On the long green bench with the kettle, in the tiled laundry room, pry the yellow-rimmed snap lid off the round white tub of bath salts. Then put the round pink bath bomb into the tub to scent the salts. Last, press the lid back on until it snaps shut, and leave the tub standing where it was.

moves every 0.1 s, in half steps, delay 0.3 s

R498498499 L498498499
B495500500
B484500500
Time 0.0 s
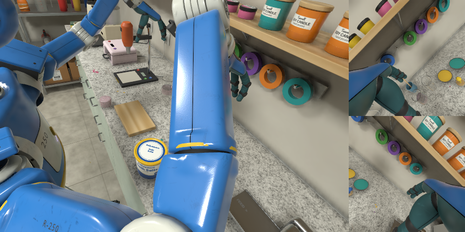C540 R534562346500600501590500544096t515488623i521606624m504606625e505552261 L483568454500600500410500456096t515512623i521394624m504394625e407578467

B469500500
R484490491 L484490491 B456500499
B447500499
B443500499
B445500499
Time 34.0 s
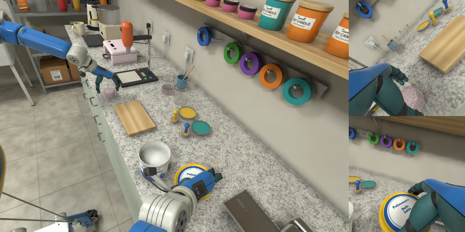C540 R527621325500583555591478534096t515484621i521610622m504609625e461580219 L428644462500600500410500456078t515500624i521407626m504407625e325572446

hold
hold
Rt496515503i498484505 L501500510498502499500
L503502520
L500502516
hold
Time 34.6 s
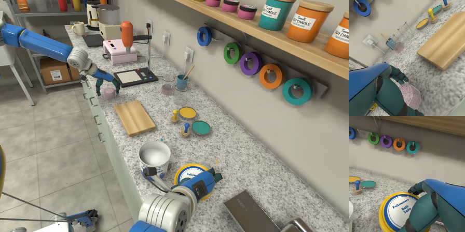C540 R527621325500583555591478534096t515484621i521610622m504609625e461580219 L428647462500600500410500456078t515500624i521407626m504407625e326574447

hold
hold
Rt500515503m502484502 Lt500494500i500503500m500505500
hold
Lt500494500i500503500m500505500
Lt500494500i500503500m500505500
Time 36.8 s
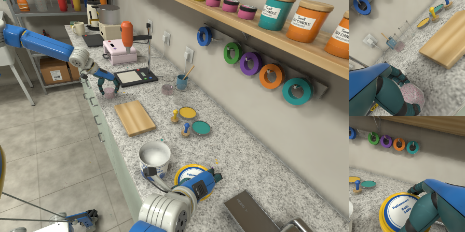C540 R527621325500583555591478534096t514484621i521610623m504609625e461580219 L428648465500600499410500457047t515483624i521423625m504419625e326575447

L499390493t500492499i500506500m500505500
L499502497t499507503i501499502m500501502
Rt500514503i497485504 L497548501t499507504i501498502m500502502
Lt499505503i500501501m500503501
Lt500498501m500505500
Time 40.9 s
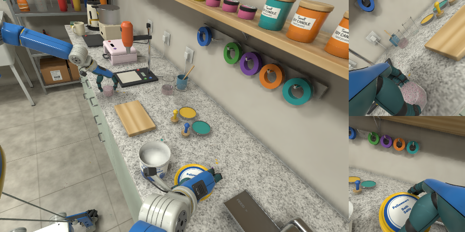C540 R527621325500583555591478534096t515484621i521610623m504609625e461580219 L425648472500600500410501456050t515486624i521421625m504421625e325573446

L497486498
L498474495
L506462485
L513450473
L522432457
L527414444
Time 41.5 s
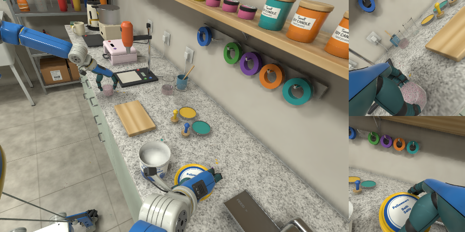C540 R527621325500583555591478534096t515484621i521610623m504609625e461580219 L425646472500600500410500456048t515485624i521422626m504422625e324572446

L526404437
L528408433
L538428432
L548450426
L558476418
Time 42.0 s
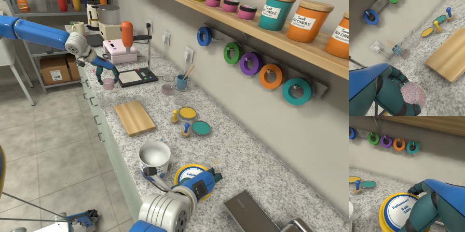C540 R527621325500583555591478534096t515484621i521610623m504609625e461580219 L431628461501600500410501456048t515485624i521422626m504422625e325568446

L561490408e587548521
L559498402e597548515
L556496403e603544509
Ri498486505m501485502 L558496400e610538500
L558498400
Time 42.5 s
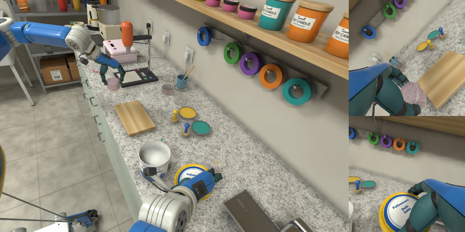C540 R527621325500584555591478534096t515484621i521610623m504609625e461580219 L444618440500600500410500456048t515485624i521422626m504422625e340577450

L559494398
L558492400
L556494400
L552498403
L555498402
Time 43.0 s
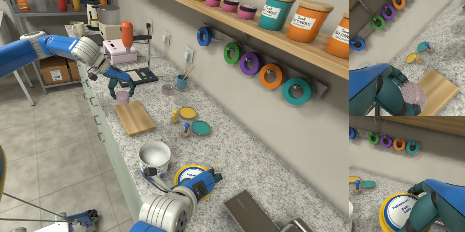C540 R527621325500583555591478534096t515484621i521610623m503609625e461580219 L460617415500600500410500456048t515485624i521422626m504422625e368587449

L556498403
L559494402e594494434
L559492402e588490428
L558494404e581488424
L555498405
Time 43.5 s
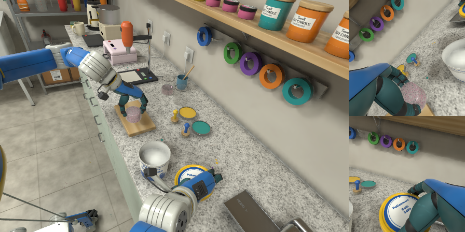C540 R527621325500583555591478534096t515484621i521610623m503609625e461580219 L475617390500600500410500456048t515485624i521422626m504422625e396590437

L553494408
L548492414
L535496433
L524498456
L511498481
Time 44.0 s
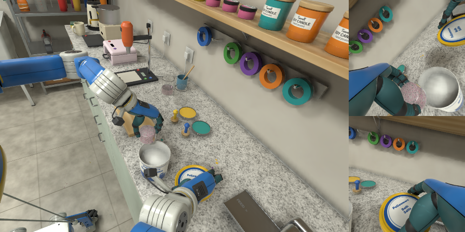C540 R527621325500583555591478534096t515484621i521610623m503609625e461580219 L491617364500600501410500456048t515485624i521422626m504422625e417587417

Lt500483497m501505499
hold
hold
hold
hold
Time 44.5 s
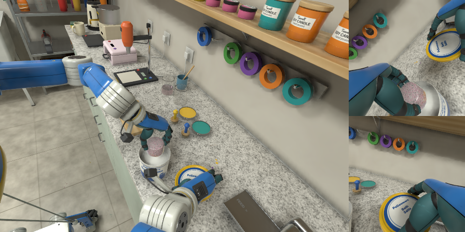C540 R527621325499583555591478534096t515484621i521610623m503609625e461580219 L498617354500600501410500456048t515485624i521422626m504422625e423586407

hold
L495496504
hold
hold
hold
L498514499
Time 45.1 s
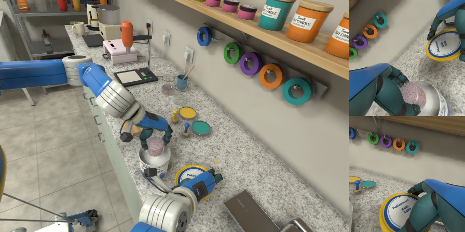C540 R527621325499583555591478534096t515484621i521610623m503609625e461580219 L497617354500600500410501456048t515485624i521422626m504422625e423586408

L498532499
Rt497514503m503484502 L497542501
L496540503
L496532503e496514503
L496524503
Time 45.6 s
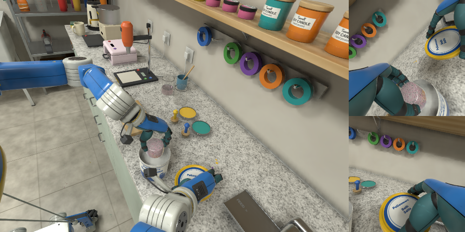C540 R527621325500583555591478534096t515484621i521610623m503609625e461580219 L497621354500600500410500456048t515485624i521422626m504422625e423588408

L496516503
L497514501
L497506501t502484498m500506499
hold
hold
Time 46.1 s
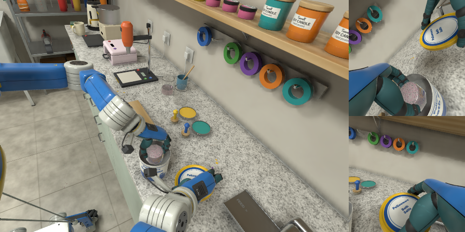C540 R527621325499583555591478534096t514484621i521610623m504609625e461580219 L497629354500600500410501456048t515485624i521422626m504422625e422592408

hold
L497496501
Rt499514503m502484502
L497498501t501488499i500507499m500504499
Lt500497500i500502500m500501500
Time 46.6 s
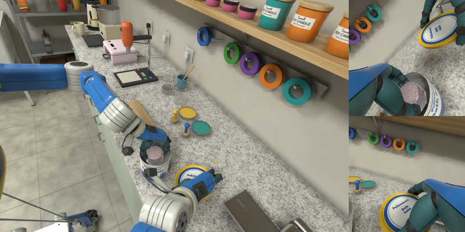C540 R527621325499583555591478534096t514484621i521610623m504609625e461580219 L497631354500600500410501456048t515485624i521422626m504422625e422593408

Lt500501500i500499500m500499500
Lt500503500i500496500m500496500
Lt500504500i500494500m500494500
Rt500514503 Lt500504500m500494500
Lt500502500i500498500
Lm500495500
Lt500503500
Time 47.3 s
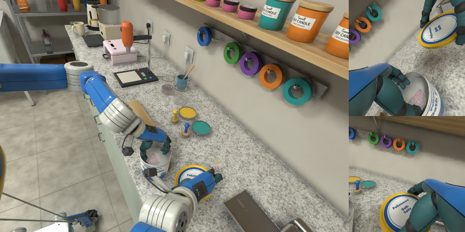C540 R527621325500583555591478534096t514484621i521610623m504609625e461580219 L497631354500600500410501456055t515488625i521418626m504419625e422593408

Lm500495500
R495496504 L497492501t500504500
R485496515 L497470501m500495500
R471496527502500501500 L493446505t500505500
R453496543503500502500 L476428519t500502500m500501500
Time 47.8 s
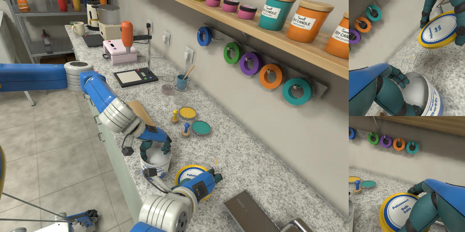C540 R527621325500583555591478534096t515484621i521610623m504609625e461580219 L497631354500600500410501456056t515488625i521416626m504417625e422593408

R437494554503498502500 L458422534t500499500m500503500
R432494560504498500500 L441428547e473466549
R432494565504498500500 L432436556499500502500
R431498567505500503500 L430440564e455470564
R429502566505500503500 L430440568e445456566
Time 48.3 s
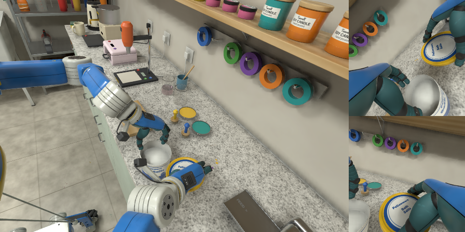C540 R519621333498582557591478534096t515484621i521610623m504609625e462583221 L494618357501600500410501456062t515492625i521416626m504414625e420588412

R432506560 L430442568e435446567
R438508553504498500500 L432446568e428442563
R457510536 L442456555e440458546
R475512520 L457466540e455476532
R489508508 L478482520
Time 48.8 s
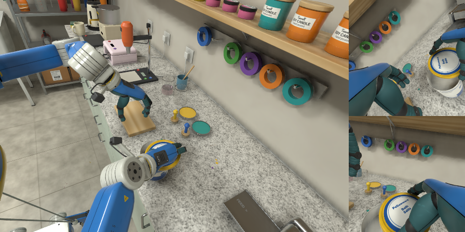C540 R502622349497580560592478534096t515484621i521610623m504609625e468592229 L476603374501600500410501456060t515491625i521416626m504416625e407577429

L492492507
hold
R498498499
hold
hold
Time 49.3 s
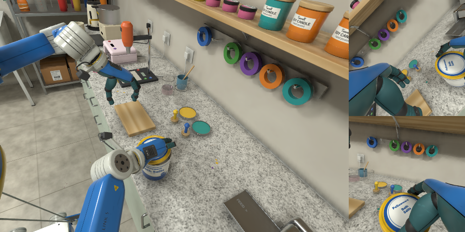C540 R495624355496579561591478534096t515484621i521610623m504609625e469596233 L467596382500600500410500456060t515491625i521416626m504416625e397571436

hold
R499502502502500501500
R500508504
R500514504
R501516503
R502512501
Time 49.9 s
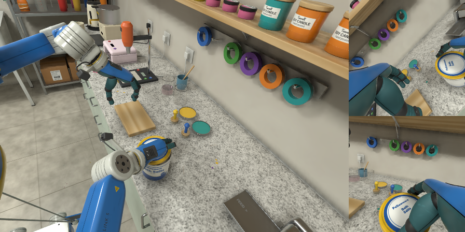C540 R496625355496579562591478534096t515484621i521610623m504609625e469597233 L467596382500600500410500456060t515491625i521416626m504416625e397571436

R505504503501500498500
R507498504
R506498506500500500500
R504500505497500505500
R501504503496500511500
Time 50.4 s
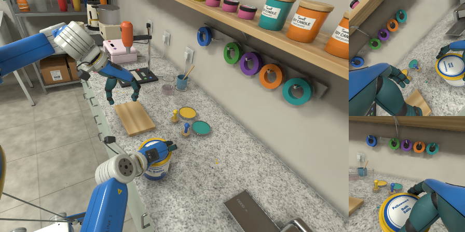C540 R497628356496578562591477534096t515484621i521610623m504609625e469600234 L467596382500600500410500456060t515491625i521416626m504416625e397571436

R500506500494500515500
R500508500494500515500e508484511
R499512502495500509500e506492510
R497518501e502504505
R497524501
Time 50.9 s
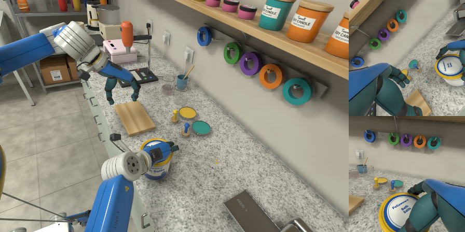C540 R498629356490580560593486535096t516484621i521610623m504609625e470598235 L467596382500600500410500456060t515491625i521416626m504416625e397571436

R497530501499502502500t496514502
hold
Rt498519503i498479505m499489500
R498514503
R496504503
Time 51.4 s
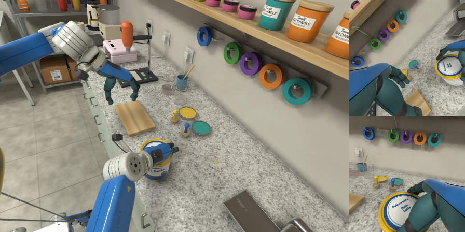C540 R498631356488580559593488534096t518485621i523611622m505609625e471597236 L467595382500600500410500456060t515491625i521416626m504416625e397571436

R498502503
hold
hold
hold
R497504501
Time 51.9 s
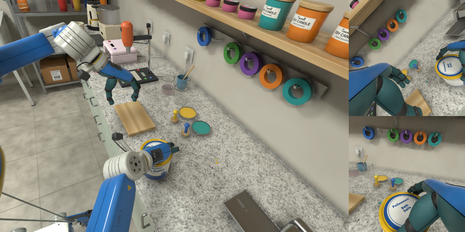C540 R498631356488580559593489534096t518486621i522611622m504610624e471597236 L467596382500600500410500456060t515491625i521416626m504416625e397571436

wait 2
R493502501
R485498503
R477496503
R473496503
R477496501
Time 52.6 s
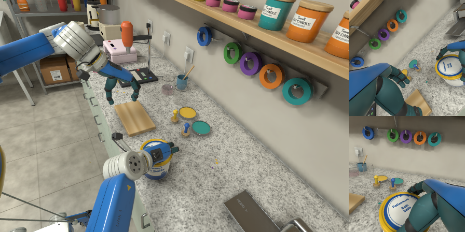C540 R498630356488580559593489534096t518486621i522611622m503610624e471597236 L467596382500600500410500456060t515491625i521416626m504416625e397571436

hold
hold
hold
hold
hold
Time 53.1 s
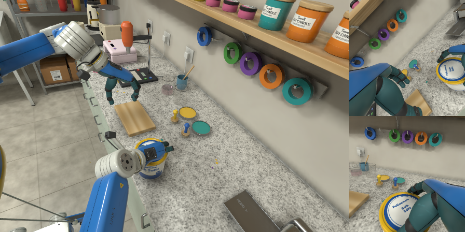C540 R493630357488580559593489534096t517486621i522610622m503610624e470598236 L467596382500600500410500456060t515491625i521416626m504416625e397571436

Rt498513503i499486504m501492501
Rt500504501i500496501m500498500 L498498499
Rt500499499i500501499m500501499
R497496501t500497498i500503498m500503498
R497496501t505494497i500506496m500506496
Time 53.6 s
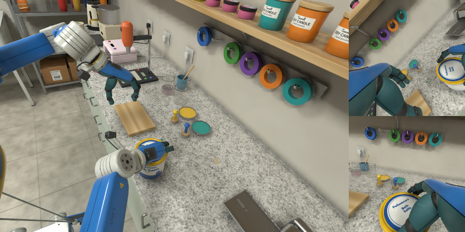C540 R493630357488580559593489534096t517485621i522610622m503610624e470598236 L467596382500600500410500456060t515491625i521416626m504416625e397571436

Rt500487493i500512491m501511492
Rt498490495i499509493
Rt498494496i499505496
Rt497499499i499500500
Rt498500499
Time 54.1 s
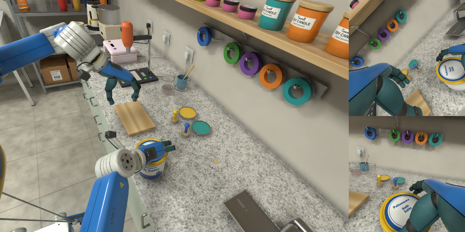C540 R493630357488580559593489534096t519475616i522620615m503620617e471598236 L467596382500600500410500456060t515491625i521416626m504416625e397571436

hold
Rm500499500
R497492501
R497476501
R497454498
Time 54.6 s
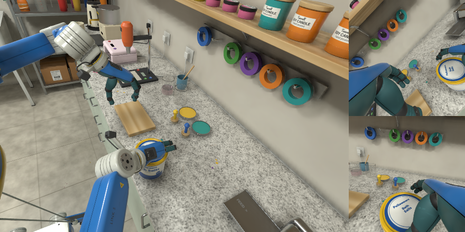C540 R493630357488580559593489534096t514473614i521622614m504623615e471598236 L467596382500600500410500456060t515491625i521416626m504416625e397571436

R497430489
R494414474e495440476
R489412455
R487424442
R485440448
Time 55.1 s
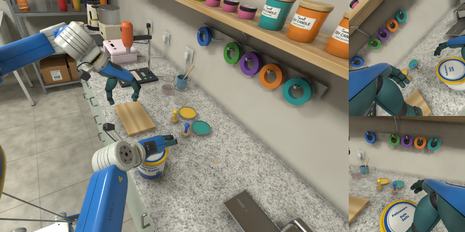C540 R493620355488580559593489534096t513472614i521622614m504622615e471593235 L467596382500600500410500456060t515491625i521416626m504416625e397571436

R489456462
R492476482
hold
R499498502
hold
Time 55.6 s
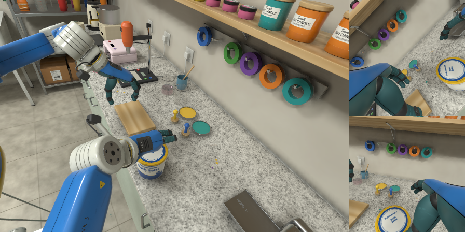C540 R491604343488580559593489534096t513473614i521622614m504622615e465579224 L467596382500600500410500456060t515491625i521416626m504416625e397571436

hold
hold
hold
hold
hold
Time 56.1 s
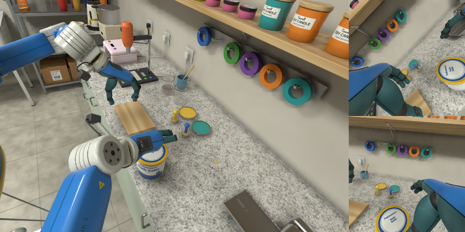C540 R491604343488580559593489534096t513473614i521622614m504622615e464578224 L467596382500600500410500456060t515491625i521416626m504416625e397571436

hold
hold
hold
hold
hold
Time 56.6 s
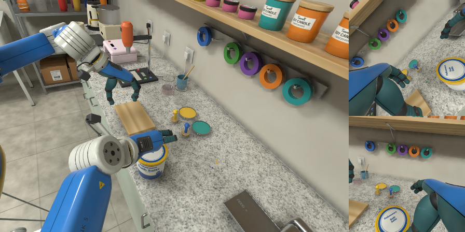C540 R491604343488580559593489534096t513473614i521622614m504622615e464578224 L467596382500600500410500456060t515491625i521416626m504416625e397571436

hold
